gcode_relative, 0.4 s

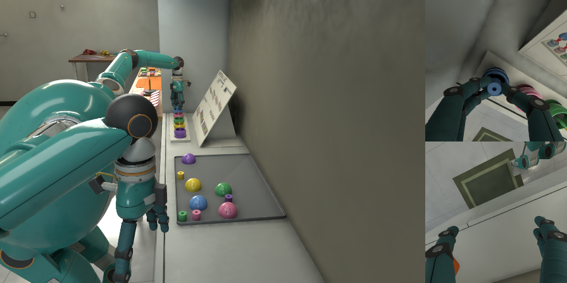R 250 -480 168, 0 0 -100, 36 93 0, 126, tips 0 -75 146, 12 74 147, -12 74 147. L 357 746 63, 1 3 -100, 45 -89 -2, 12, tips 0 15 145, 12 -15 146, -12 -14 146. Base. Camera 301 -908 543, 14 91 -38, 99 -14 2

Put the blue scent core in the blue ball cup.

T2 G91 G1 X-1.0 Y-1.3 Z9.7 A0.0 B0.0 C0.0 S20.7
T2 M100 (thumb) 0.0 9.0 1.8
T2 M100 (index) 0.0 -8.6 1.7
T2 M100 (middle) 0.0 -8.4 1.2
